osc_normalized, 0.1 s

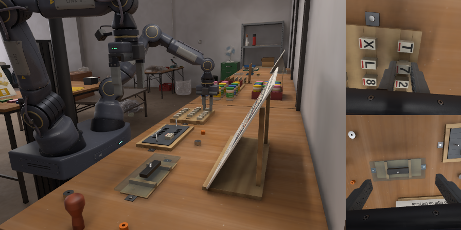R 422 -215 255, 0 0 -100, 0 100 0, 110. L 476 441 41, 0 0 -100, 100 -2 0, 24. Base. Camera 799 -828 361, -37 89 -26, 93 37 -4

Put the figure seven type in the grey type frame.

[0.000, 0.000, 0.000, 0.000, 0.000, 0.000, -1.00, -0.009, -0.053, 0.091, 0.000, 0.000, 0.000, 0.76, 0.000, 0.000, 0.000]
